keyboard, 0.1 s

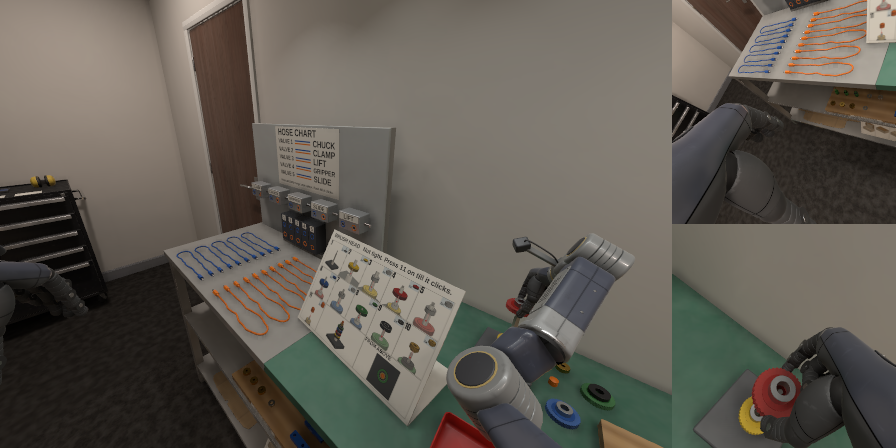R 448 423 542, -22 97 13, 53 0 85, 33, tips 15 14 124, 15 79 125, 6 45 63, -10 43 56, -22 42 51. L -376 263 268, 0 100 0, 9 0 -100, 96, tips 15 12 123, 21 -106 124, 4 -106 125, -13 -107 122, -28 -104 102. Base. Camera 594, 0 37 93, 100 0 0

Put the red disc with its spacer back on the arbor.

R> f8 x15
